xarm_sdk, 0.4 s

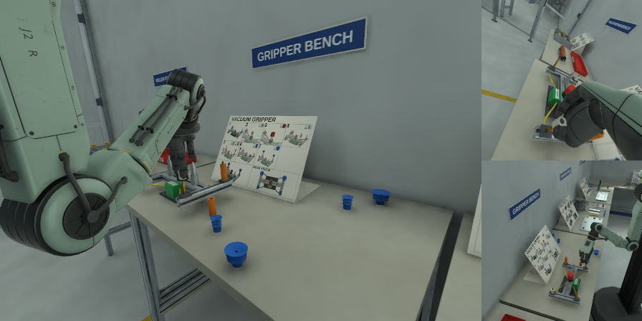R 455 64 993, 0 0 -100, 77 64 0, 13, tips 19 40 148, 31 72 150, 8 72 149, -13 52 67. Base. Camera -126 -319 1193, 92 31 -26, 30 -95 -7
arm.set_servo_cartesian([454.7, 64.0, 992.7, -179.9, 0.0, 129.5])
arm.set_gripper_position(95)
arm.move_thumb(19.2, 39.9, 148.4)
arm.move_index(30.9, 72.0, 149.5)
arm.move_middle(7.7, 71.7, 149.4)
arm.move_ring(-13.4, 51.8, 67.5)
base.move(0.0, 0.0, 0.0)

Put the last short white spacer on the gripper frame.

arm.set_servo_cartesian([452.6, 63.7, 985.0, -180.0, 0.0, 129.4])
arm.set_gripper_position(4)
arm.move_thumb(20.3, 47.4, 146.1)
arm.move_index(29.8, 67.2, 147.8)
arm.move_middle(7.7, 68.0, 148.1)
arm.move_ring(-13.4, 51.9, 67.5)
